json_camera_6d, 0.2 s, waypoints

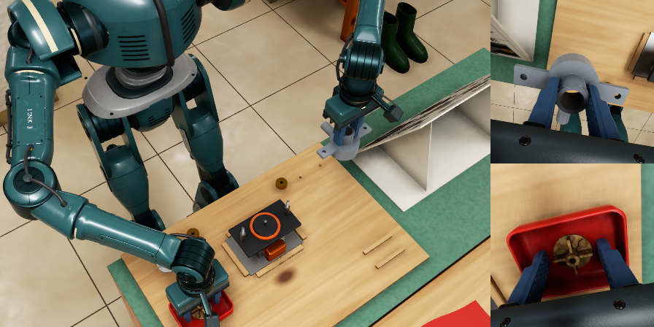R -88 286 1115, 0 58 81, -82 46 -33, 56. L 209 -60 1157, 0 58 81, -83 46 -33, 31. Base. Camera 1103, 0 -58 -81
{"right": {"position": [-0.088, 0.286, 1.115], "rotation": [0.565, 0.670, -0.481, -0.825, 0.458, -0.331], "gripper": 0.056}, "left": {"position": [0.209, -0.060, 1.157], "rotation": [0.565, 0.671, -0.480, -0.825, 0.459, -0.329], "gripper": 0.031}, "base": [0.000, 0.000, 0.000]}

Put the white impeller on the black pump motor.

{"right": {"position": [-0.088, 0.284, 1.112], "rotation": [0.564, 0.671, -0.481, -0.826, 0.457, -0.331], "gripper": 0.056}, "left": {"position": [0.209, -0.060, 1.157], "rotation": [0.565, 0.671, -0.480, -0.825, 0.459, -0.329], "gripper": 0.022}, "base": [0.000, 0.000, 0.000]}
